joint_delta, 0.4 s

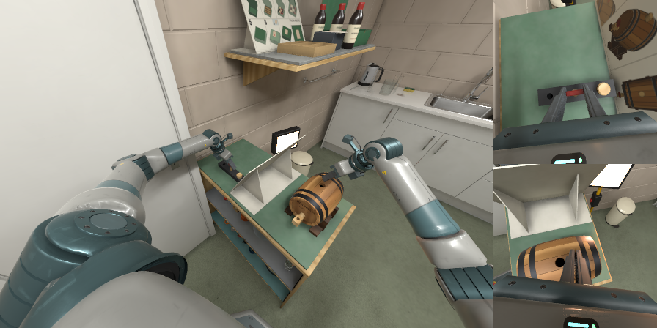R joints 59 12 -49 86 -126 88 -1, 724 34 225, 27 38 -88, 82 -58 0, 4. L joints 40 58 -44 80 -113 63 -2, 683 532 78, 39 -9 -92, -23 -97 0, 41. Torso joints 826. Base. Camera 124 49 738, 62 42 -66, 56 -83 0

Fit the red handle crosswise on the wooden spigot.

R497499497494499498498503 L497549504601507554570490 B500500500
